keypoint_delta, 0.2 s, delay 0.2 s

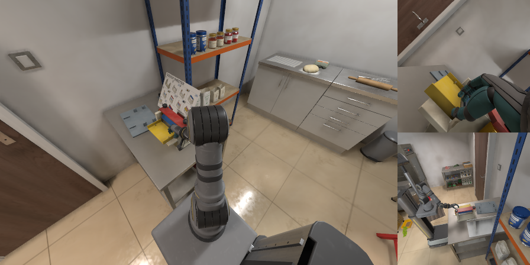R -155 571 529, -37 87 33, -62 -50 61, 23, tips 12 19 105, 18 54 105, 4 53 105. Base. Head -43 47. Camera 716, 0 73 69, 100 0 0

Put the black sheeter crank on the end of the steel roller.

R441473493526504502523518488t501505499i500500500m500500500 B500500500 E500500
